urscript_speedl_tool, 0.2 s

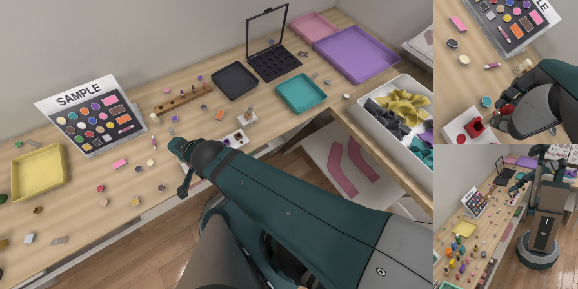R -106 491 145, 0 100 0, -74 0 67, 6, tips 15 37 124, 21 60 125, 3 56 125. Base. Head 52 69. Camera 606, 0 93 36, 100 0 0

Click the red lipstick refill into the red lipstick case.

speedl(in_tool([0.001, 0.001, 0.012, -0.03, 0.03, 0.05]), a=5)
rq_move(255)
set_thumb([0.000, 0.000, 0.000])
set_index([0.000, 0.000, 0.000])
set_middle([0.000, 0.000, 0.000])
set_base([0.000, 0.000, 0.00])
set_head([0.00, 0.00])
